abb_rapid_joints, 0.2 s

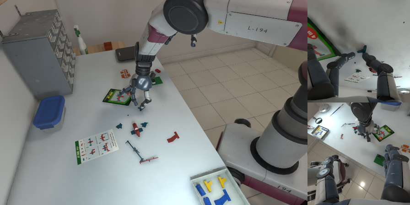R joints 132 23 24 100 31 -33 -16, 559 -59 986, 6 75 -66, 97 -19 -12, 126, tips 0 -75 145, 23 74 147, 0 74 147, -23 74 147. L joints 104 1 28 63 -60 -53 38, 636 177 776, 5 28 -96, -99 17 0, 17, tips 0 18 145, 23 -103 129, 0 -16 146, -23 -103 129. Torso joints 205. Camera 290 632 1309, 37 -63 -68, -88 -48 -4
T_ROB_R: MoveAbsJ [132.4,22.8,24.0,100.1,31.1,-32.9,-15.5], vmax, fine, tool0;
T_ROB_R: g_MoveTo 126.1;
T_ROB_R: Set_thumb [0.0,-75.3,145.1];
T_ROB_R: Set_index [23.0,73.6,146.7];
T_ROB_R: Set_middle [0.0,73.6,146.7];
T_ROB_R: Set_ring [-23.0,73.6,146.7];
T_ROB_L: MoveAbsJ [104.1,1.3,27.8,63.3,-60.0,-53.1,37.9], vmax, fine, tool0;
T_ROB_L: g_MoveTo 16.6;
T_ROB_L: Set_thumb [0.0,17.8,144.8];
T_ROB_L: Set_index [23.0,-102.5,129.0];
T_ROB_L: Set_middle [0.0,-16.5,146.5];
T_ROB_L: Set_ring [-23.0,-102.5,129.0];
Set_torso [204.8];

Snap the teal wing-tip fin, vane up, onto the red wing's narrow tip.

T_ROB_L: MoveAbsJ [103.6,1.2,27.7,62.8,-60.1,-52.9,37.8], vmax, fine, tool0;
T_ROB_L: g_MoveTo 17.1;
T_ROB_L: Set_thumb [0.0,17.8,144.6];
T_ROB_L: Set_index [23.0,-102.6,128.9];
T_ROB_L: Set_middle [0.0,-16.2,145.9];
T_ROB_L: Set_ring [-23.0,-102.6,128.9];
